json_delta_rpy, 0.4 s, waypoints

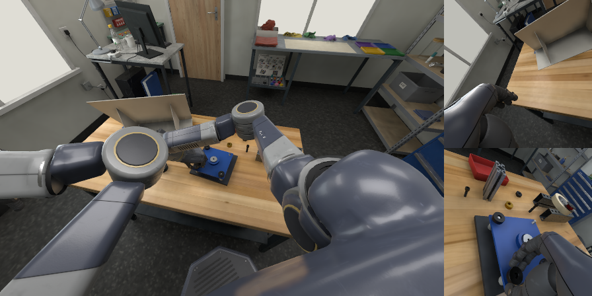R 492 -130 867, 0 -1 -100, -2 -100 1, 24, tips 15 24 124, 24 62 126, 6 64 126, -10 40 66, -21 39 59. L 467 275 1120, 0 0 -100, -100 -1 0, 96, tips 15 12 123, 21 -106 124, 4 -106 125, -13 -107 122, -28 -104 102. Base. Head -30 50. Camera 101 -39 1437, 56 -32 -76, -50 -87 0

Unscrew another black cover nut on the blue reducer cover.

{"right": {"position": {"x": 0.5, "y": 0.9, "z": -0.9}, "rotation": {"roll": 0.1, "pitch": 0.0, "yaw": 10.1}, "grip": 0.06, "thumb": {"thumb_x": 1.0, "thumb_y": 14.2, "thumb_z": -3.1}, "index": {"index_x": -1.0, "index_y": -5.8, "index_z": -2.9}, "middle": {"middle_x": 0.5, "middle_y": -6.6, "middle_z": -3.3}, "ring": {"ring_x": 0.0, "ring_y": 0.0, "ring_z": -3.0}, "little": {"little_x": 1.0, "little_y": 0.0, "little_z": -3.0}}, "left": {"position": {"x": 0.1, "y": 0.4, "z": -0.2}}, "base": {"forward": 0.0, "left": -0.1, "turn_left": 0.0}}
